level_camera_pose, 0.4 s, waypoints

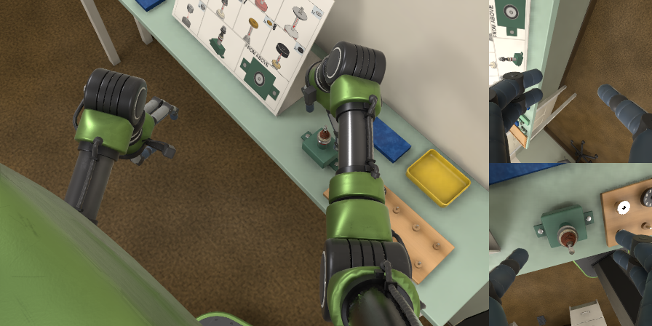R 115 871 516, 6 99 -10, 52 -12 -85, 94, tips 0 -56 146, 12 56 147, -12 55 147. L -214 821 482, 20 82 53, -48 56 -68, 60, tips 0 39 146, 12 -38 146, -12 -38 146. Base. Camera 1867, -5 89 44, 100 6 0
R529718379506599490552488415094t500500500i500500500m500500500 L447705370520582553452556432060t500500500i500500500m500500500 B500500500

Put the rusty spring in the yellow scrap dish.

R529724379506599489552488415058t500519488i500481490m500480489 Lt500501500i500499500m500499500
